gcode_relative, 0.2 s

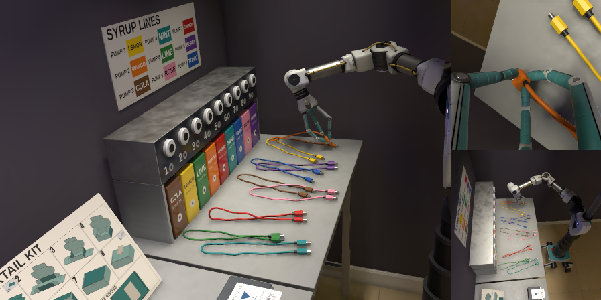R 496 -457 931, -47 8 -88, 87 -14 -47, 12, tips 0 -19 198, 8 4 198, -9 4 198. Base. Camera 143 1255 1681, 40 -82 -41, -91 -39 -10

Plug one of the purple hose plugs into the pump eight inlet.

G91 G1 X0.0 Y0.0 Z0.0 A0.0 B0.0 C0.0 S0.5
